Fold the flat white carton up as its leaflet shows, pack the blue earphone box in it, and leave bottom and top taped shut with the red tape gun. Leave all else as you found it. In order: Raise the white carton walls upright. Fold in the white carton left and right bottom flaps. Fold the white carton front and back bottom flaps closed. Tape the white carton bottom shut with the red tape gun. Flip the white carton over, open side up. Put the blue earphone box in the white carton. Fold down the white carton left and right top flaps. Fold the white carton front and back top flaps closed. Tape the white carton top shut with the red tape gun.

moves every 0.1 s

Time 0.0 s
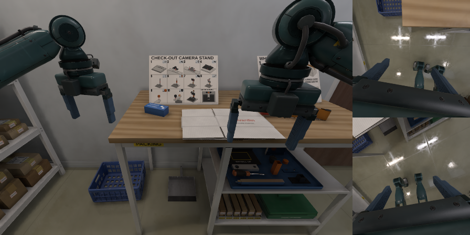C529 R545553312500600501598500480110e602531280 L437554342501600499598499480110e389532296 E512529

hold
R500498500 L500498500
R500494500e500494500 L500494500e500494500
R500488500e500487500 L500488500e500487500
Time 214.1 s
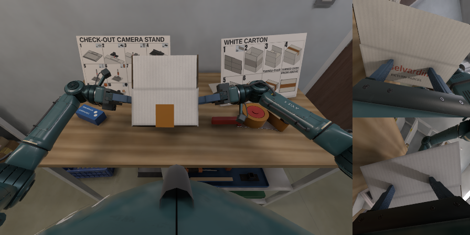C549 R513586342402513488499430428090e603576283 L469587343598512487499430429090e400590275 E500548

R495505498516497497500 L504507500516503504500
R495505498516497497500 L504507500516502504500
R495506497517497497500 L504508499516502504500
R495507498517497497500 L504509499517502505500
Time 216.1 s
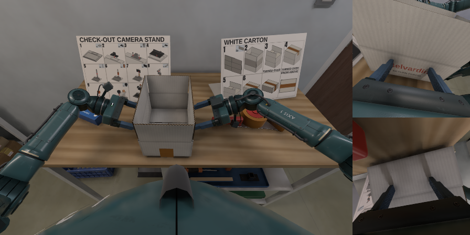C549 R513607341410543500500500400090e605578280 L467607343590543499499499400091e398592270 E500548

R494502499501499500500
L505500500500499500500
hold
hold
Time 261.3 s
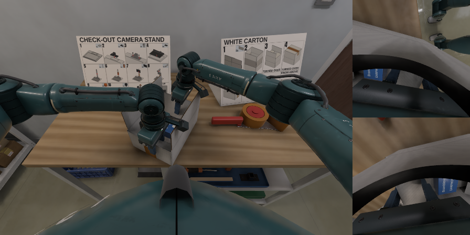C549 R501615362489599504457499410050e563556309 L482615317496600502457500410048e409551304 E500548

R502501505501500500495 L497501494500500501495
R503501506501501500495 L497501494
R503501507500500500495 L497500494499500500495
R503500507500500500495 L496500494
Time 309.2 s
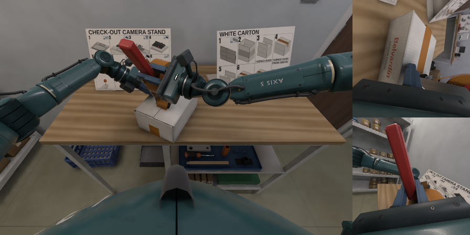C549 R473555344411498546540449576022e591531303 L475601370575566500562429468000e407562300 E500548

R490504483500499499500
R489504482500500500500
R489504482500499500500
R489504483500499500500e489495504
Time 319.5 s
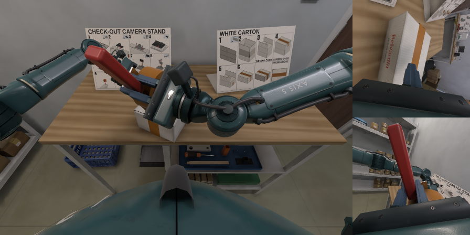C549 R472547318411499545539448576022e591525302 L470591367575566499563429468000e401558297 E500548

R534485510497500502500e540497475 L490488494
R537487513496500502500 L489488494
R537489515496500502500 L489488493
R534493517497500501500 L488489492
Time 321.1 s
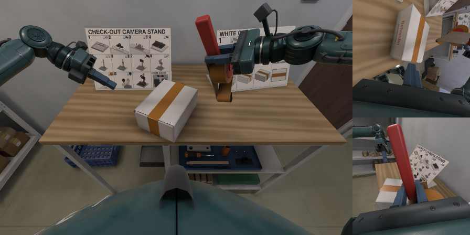C549 R523553360419534547535464586022e618520277 L445578352575566499563429468000e381552281 E500548

R526510524496502493500
R525513523495502493500
R525515524495502493500
R525517523495502492500
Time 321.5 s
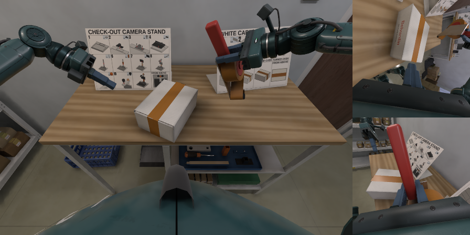C549 R535559371424546546534467588022e615518280 L445578352575566499563429468000e381552281 E500548

R525518522495502492500
R524519522496502493500
R524521521496502493500
R523521519495502493500
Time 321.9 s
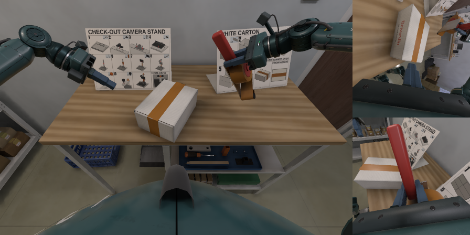C549 R544568379429556544533470590022e611520286 L445578352575566499563429468000e381552281 E500548

R522519518496501493500
R517514513497501494500
R511509508498501496500
R505503504
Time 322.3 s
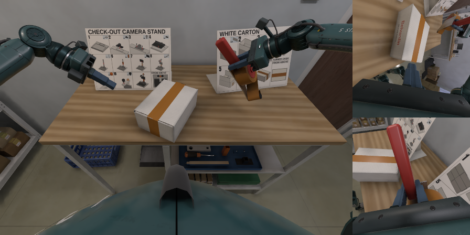C549 R552575386435563542532473591022e607521290 L445578352575566499563429468000e381552281 E500548

hold
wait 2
R500499499500500499500
hold
R501499500499500497500
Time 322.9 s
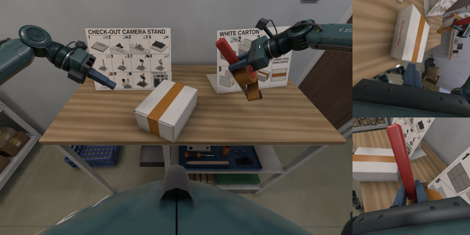C549 R552575386435564541532473591022e606522290 L445578352575566499563429468000e381552281 E500548

R502500500498499495500
R502501499497498493500e494497504
R504503497496498490500
R505505497495498488500e491497507
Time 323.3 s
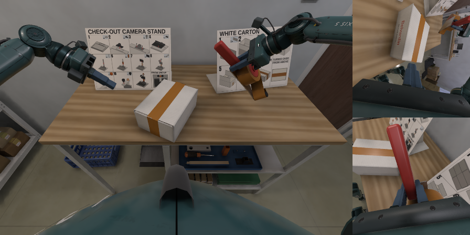C549 R553576385442574536526475593022e603519292 L445578352575566499563429468000e381552281 E500548

R505506497494497487500
R506510497494497487500e489501509
R506510497495497488500
R506512495494497488500
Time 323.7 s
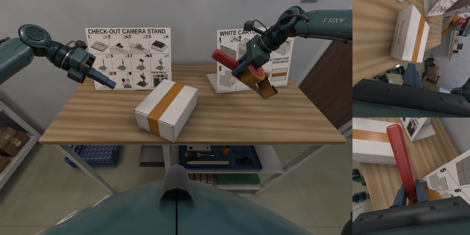C549 R556581384456586526518481596022e599519296 L445577352575566499563429468000e381552281 E500548

R506513495494497487500e488502509
R507514496494497487500
R508515496494497488500
R507515496494497488500e488506509
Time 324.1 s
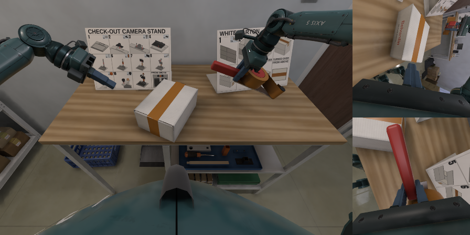C549 R559588382471595515510488599022e593520299 L445578352575566499563429468000e381552281 E500548

R507517495494497487500
R508518496495497487500
R509519496495497487500
R509524495494497488500e487517509
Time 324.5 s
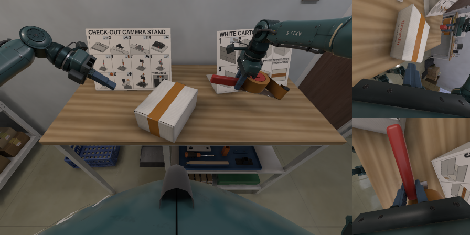C549 R563598380489599505504495600022e587524304 L445578352575566499563429468000e381552281 E500548

R509532495495498489500
R507537496496499491500
R504536497498499494500
R502534498
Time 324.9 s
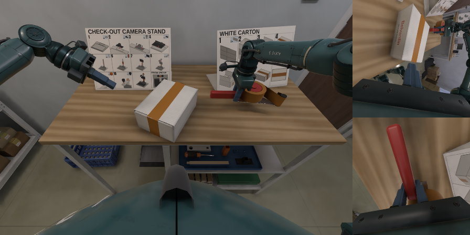C549 R565614378499600499502501600022e582534307 L445578352575566499563429468000e381552281 E500548

R500531499500500498500
R499523500
R499514501
R500505500
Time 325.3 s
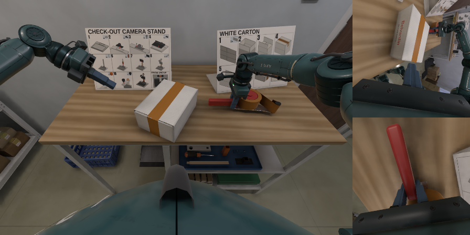C549 R565623378500600499502501600022e579541308 L445578352575566499563429468000e381552281 E500548

hold
hold
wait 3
R500498501
hold
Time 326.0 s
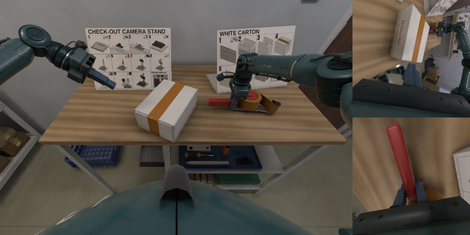C549 R565623378500600499502501600022e579541308 L445578352575566499563429468000e381552281 E500548

R500498501
hold
hold
hold
R500500500
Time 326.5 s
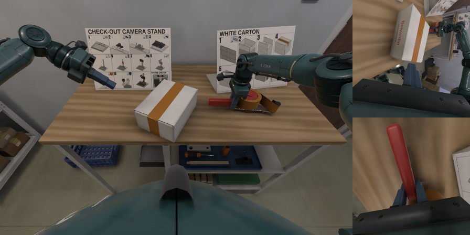C549 R565623378500600499502501600022e579541308 L445578352575566499563429468000e381552281 E500548

R501502500
R501504500501499499500
R501505500
R501504500
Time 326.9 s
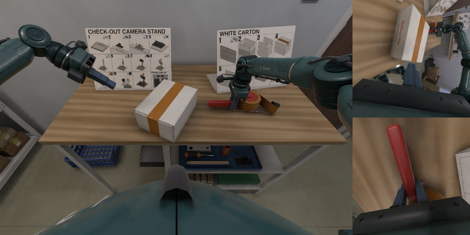C549 R565625378500600500501500600022e579542308 L445578352575566499563429468000e381552281 E500548

R500502500
hold
R500499501
hold
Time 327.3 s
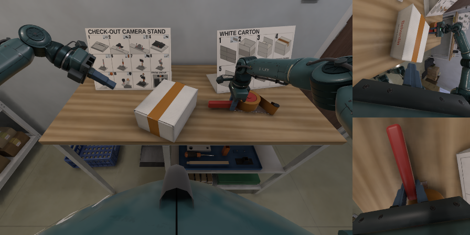C549 R565626378500600500501500600022e579543308 L445578352575566499563429468000e381552281 E500548

hold
R500500500500500500534 L500500499500500500540
L500500499500500500540
R500499499500500500500 L500500500500500500540
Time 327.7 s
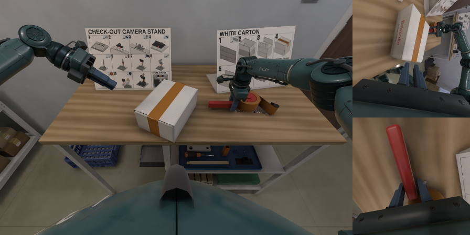C549 R565626379499600500501500600034e579543308 L445578352575566499563429468012e381552281 E500548

L500500500500500500540
R500501500 L500500500500500500539
hold
hold
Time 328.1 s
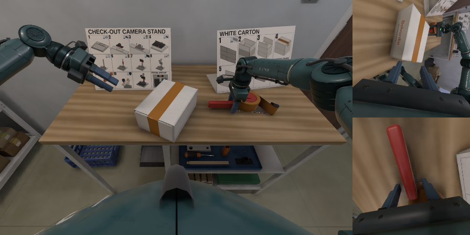C549 R565626378499600500501500600056e579543308 L445578352575566499563429468053e381552281 E500548

hold
hold
hold
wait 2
R500495500
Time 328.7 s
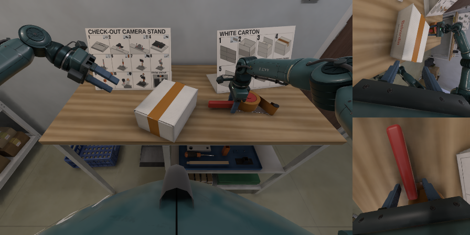C549 R565626378499600500501500600056e579543308 L445578352575566499563429468060e381552281 E500548

R500488500
R501478501
R501474501
R500482500
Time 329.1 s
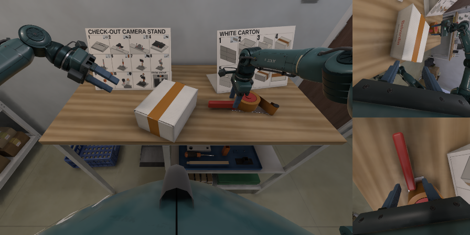C549 R565617379499600500501500600056e581538308 L445578352575566499563429468060e381552281 E500548

hold
hold
hold
R500500500
R500498500500500500540 L500500500500500500540
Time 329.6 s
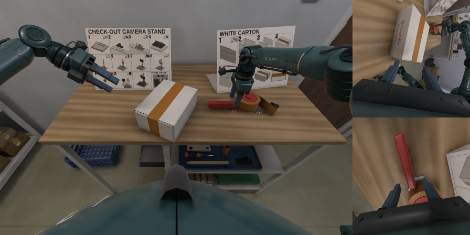C549 R565617379499600500501500600056e581537307 L445578352575566499563429468060e381552281 E500548

R500486500500500500540
R500474499500500500540
R501468495500500500534
R502469491
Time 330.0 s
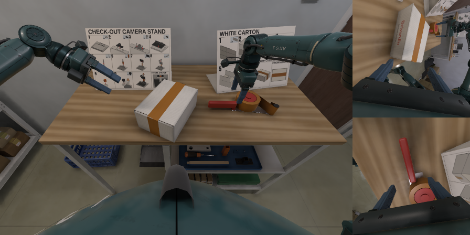C549 R565605377500600500501500600089e584531306 L445578352575566499563429468096e381552281 E500548

R502471485
R502473480e523481486
R502473476
R503474473
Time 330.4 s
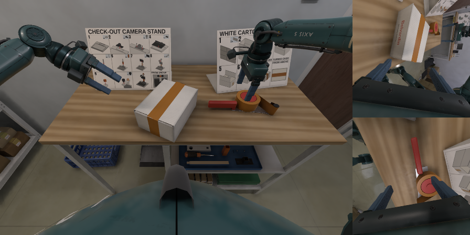C549 R566593368500600500501500600101e593522300 L445578352575566499563429468100e381552281 E500548

R504475470
R504478469
R503485476
R502492486
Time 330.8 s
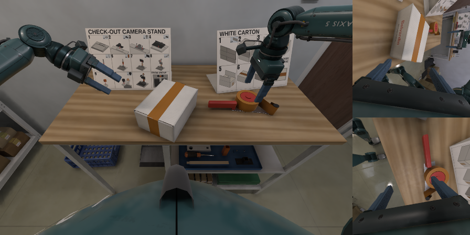C549 R568585357499600500501500600101e603515291 L445578352575566499563429468100e381552281 E500548

R501497494
hold
hold
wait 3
R499500500
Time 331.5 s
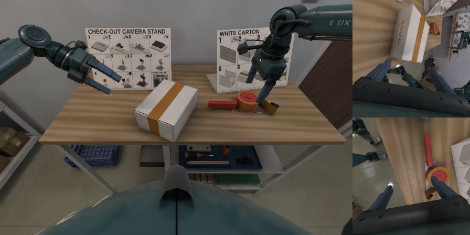C549 R568584356499600500501500600101e604514290 L445578352575566499563429468100e381552281 E500548

hold
hold
R500501500
hold
hold
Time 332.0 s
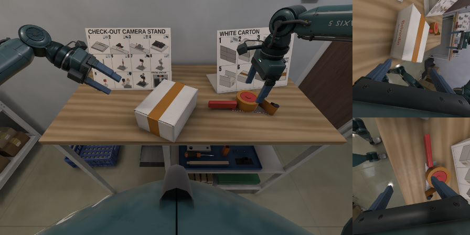C549 R568585356499600500501500600101e604514290 L445578352575566499563429468100e381552281 E500548

hold
hold
hold
hold
